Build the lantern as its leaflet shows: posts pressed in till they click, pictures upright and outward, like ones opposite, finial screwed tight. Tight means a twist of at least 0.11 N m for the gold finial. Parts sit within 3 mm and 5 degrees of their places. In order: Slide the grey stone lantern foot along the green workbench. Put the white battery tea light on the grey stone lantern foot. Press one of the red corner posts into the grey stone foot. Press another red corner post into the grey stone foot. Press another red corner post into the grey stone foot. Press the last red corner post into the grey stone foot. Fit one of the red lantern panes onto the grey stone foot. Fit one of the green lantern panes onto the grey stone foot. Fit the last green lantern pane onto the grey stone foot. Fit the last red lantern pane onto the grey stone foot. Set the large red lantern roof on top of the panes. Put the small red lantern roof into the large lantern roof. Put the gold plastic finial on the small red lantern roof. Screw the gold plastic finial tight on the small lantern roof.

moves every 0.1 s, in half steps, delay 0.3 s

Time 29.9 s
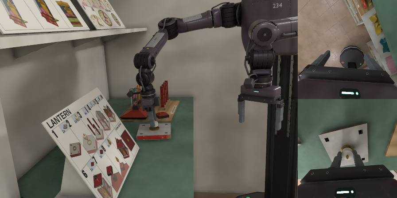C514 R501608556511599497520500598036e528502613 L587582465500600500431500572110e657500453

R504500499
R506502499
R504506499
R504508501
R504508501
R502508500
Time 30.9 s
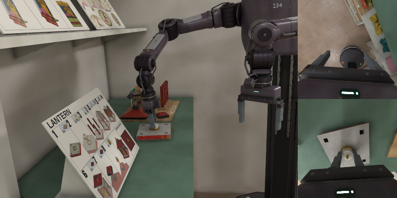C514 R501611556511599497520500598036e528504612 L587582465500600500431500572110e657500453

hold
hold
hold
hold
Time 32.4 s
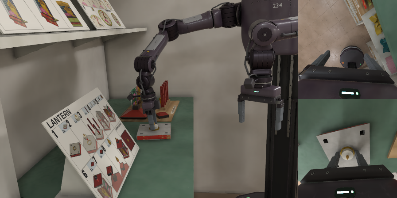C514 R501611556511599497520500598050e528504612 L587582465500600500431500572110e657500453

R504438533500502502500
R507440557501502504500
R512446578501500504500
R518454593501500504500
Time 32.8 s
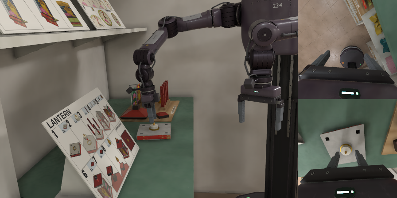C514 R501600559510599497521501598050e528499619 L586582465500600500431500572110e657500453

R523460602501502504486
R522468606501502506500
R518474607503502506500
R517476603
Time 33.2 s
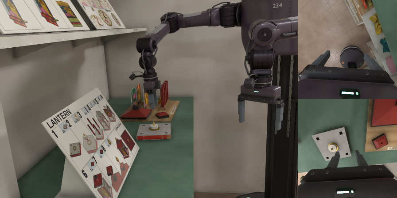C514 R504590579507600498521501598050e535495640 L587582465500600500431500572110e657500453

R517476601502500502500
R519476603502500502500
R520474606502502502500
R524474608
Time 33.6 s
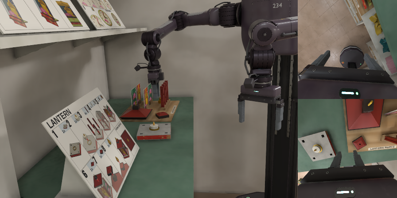C514 R508584605503600499522500598036e548493658 L587582465500600500431500572110e657500453

R524476606500500502500
R521478602e568470537
R518482593e553450525
R514486576502500500500e537450513
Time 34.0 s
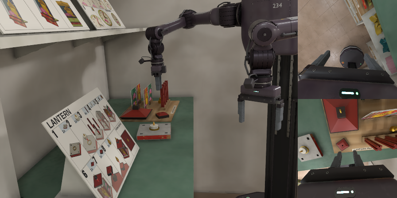C514 R512580625501600499523500597036e565492672 L587582465500600500431500572110e657500453

R511490558502502502500e526458505
R507500537
R506510519
R505514509
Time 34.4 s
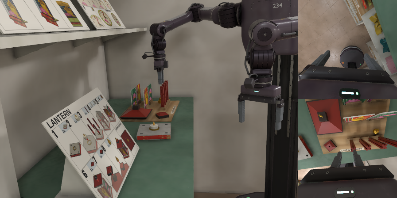C514 R515577643501600500523500597036e575481676 L587582465500600500431500572110e657501453

R504514503
hold
hold
hold
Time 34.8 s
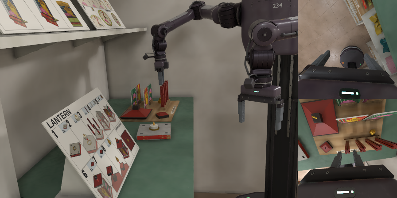C514 R515580645500600500523500597036e576480676 L586582465500600500431500572110e657501453

R504512501
R502526500
R502542502
R502552502
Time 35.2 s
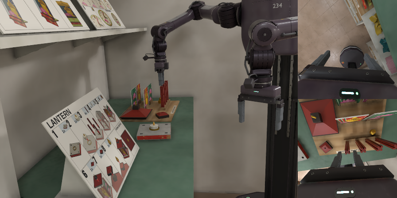C514 R515581645500600500523500597036e575480676 L587582465500600500431500572110e657501453

R502556500
R502552500
R504538501
R504526501
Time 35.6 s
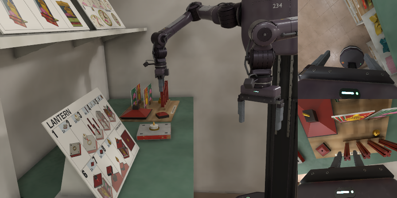C514 R515594646501600500523500597036e571482674 L586582465500600500431500572110e657501453

R504516501
R502510500
hold
R502500498
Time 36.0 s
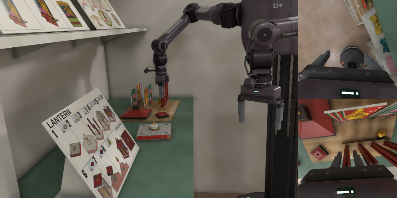C514 R515600646500600500523500597036e567483673 L587582465500600500431500572110e657501453

R502498498500500500464
hold
hold
hold
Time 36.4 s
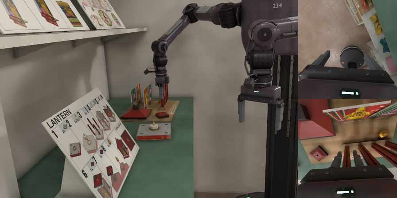C514 R515600646501600500523500597036e567484672 L587582465500600500431500572110e657501453

hold
hold
hold
hold
hold
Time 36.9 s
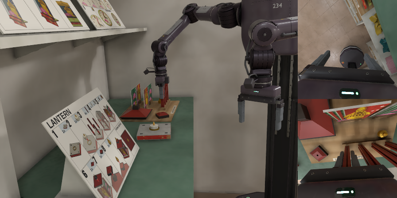C514 R515600646501600500523500597018e567484672 L587582465500600500431500572110e657501453

hold
R504482501e509502505
R504468501e515500508
R501466492
R496472481500498500500
R487476460
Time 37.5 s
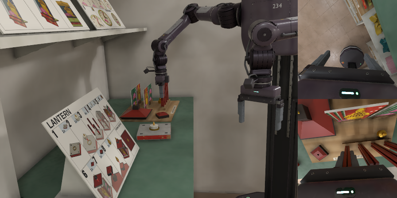C514 R515596646500600500524500597018e569484673 L586582465500600500431500572110e657501453

R480478439
R472480418
R468482405500498500500
R467482401500496500500
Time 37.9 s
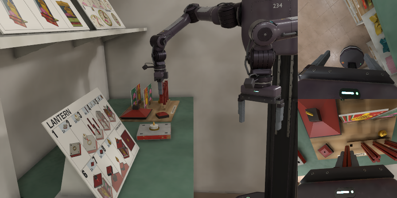C514 R512591637500600500523500597018e566485672 L587582465500600500431500572110e657501453

R469482399500496500500
R471488397500494500500
R473496396500490500500
R476504394500490500500
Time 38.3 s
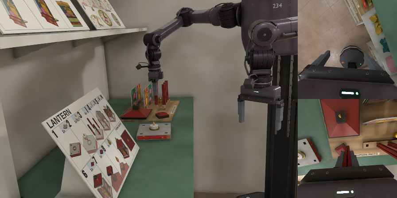C514 R503588613501600499520500598018e553490664 L586582465500600500431500572110e657501453

R480506392500490502500e440526420
R480506390500492502500e445522412
R478504388500494502500e448522402
R480504390
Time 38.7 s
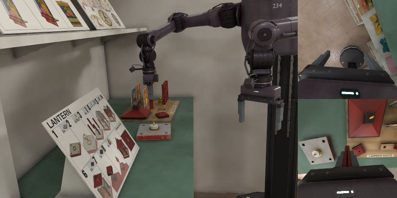C514 R497589589501600500512500599018e540497649 L586582465500600500431500572110e657500453

R482500393500496502500
R482500395500496500500e470508389
R479502402500496500500e477498386
R481500415e487496399
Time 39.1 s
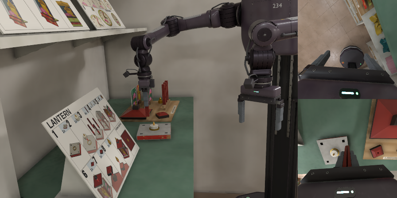C514 R492590565501600500509500600018e531501628 L586582465500600500431500572110e657500453

R489500432500498502500e495492417
R492502451e499490431
R495502463500498502500e503490446
R497504475e502498456
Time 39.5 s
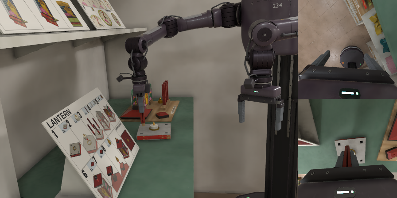C514 R488591549501600500508500600018e527500608 L586582465500600500431500572110e657500453

R498506486
R501510494
R502510500
R502508502
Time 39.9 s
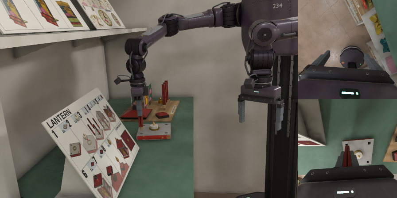C514 R486592543500600500507500600018e527499600 L587582465500600500431500572110e658500453

R504504503
hold
hold
R504498501
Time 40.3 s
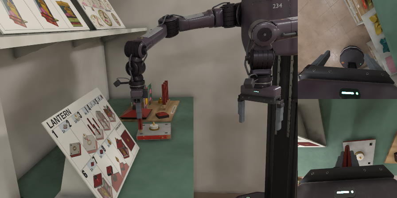C514 R486594543500600500507500600018e527500599 L587582465500600500431500572110e658500453

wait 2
R504500501
R506502501
R506506501
R504508501
R504510501
